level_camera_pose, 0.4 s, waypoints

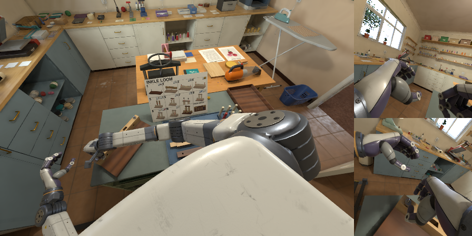R -439 660 198, -19 97 -14, -94 -14 30, 18, tips 17 23 107, 17 70 108, 7 43 74, -10 41 63, -22 40 57. L -553 604 174, 12 31 94, 79 55 -28, 46, tips 15 -16 124, 20 -77 125, 4 -77 125, -13 -78 121, -28 -80 109. Base. Camera 1610, 0 83 56, 100 0 0
R390665300481597486406486530018t500500500i500500500m500500500r500500500l500500500 L362651294512531594579555472046t500500500i500500500m500500500r500500500l500500500 B500500500

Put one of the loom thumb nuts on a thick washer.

R390664300481597486406486530018t500500499m500500499r500499503l500499502 Ll500500501
